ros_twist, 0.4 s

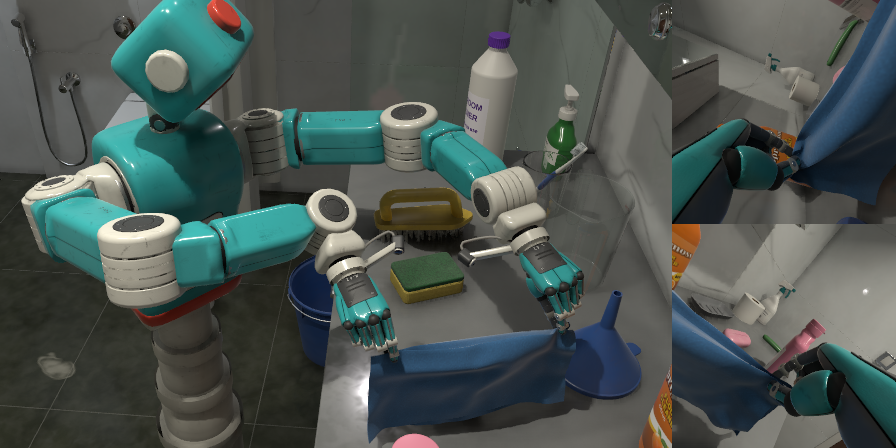R 448 33 130, 49 2 -87, 79 -44 43, 0, tips 10 27 80, 12 36 82, 4 30 42, -7 28 37, -14 28 33. L 539 207 132, 48 1 -88, -80 43 -43, 0, tips 10 -27 81, 11 -37 82, 4 -30 41, -7 -28 37, -14 -28 34. Camera 789 -336 654, -62 53 -58, 65 76 1

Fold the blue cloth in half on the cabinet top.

right_twist: {linear: {x: 0.079, y: -0.040, z: 0.049}, angular: {x: -0.06, y: -0.12, z: 0.00}}
right_gripper: {position: 0.000}
right_thumb: {thumb_x: 0.000, thumb_y: 0.000, thumb_z: 0.000}
right_index: {index_x: 0.000, index_y: 0.000, index_z: 0.000}
right_middle: {middle_x: 0.000, middle_y: 0.000, middle_z: 0.000}
right_ring: {ring_x: 0.000, ring_y: 0.000, ring_z: 0.000}
right_little: {little_x: 0.000, little_y: 0.000, little_z: 0.000}
left_twist: {linear: {x: 0.083, y: -0.046, z: 0.051}, angular: {x: -0.06, y: -0.14, z: 0.00}}
left_gripper: {position: 0.000}
left_thumb: {thumb_x: 0.000, thumb_y: 0.000, thumb_z: 0.000}
left_index: {index_x: 0.000, index_y: 0.000, index_z: 0.000}
left_middle: {middle_x: 0.000, middle_y: 0.000, middle_z: 0.000}
left_ring: {ring_x: 0.000, ring_y: 0.000, ring_z: 0.000}
left_little: {little_x: 0.000, little_y: 0.000, little_z: 0.000}
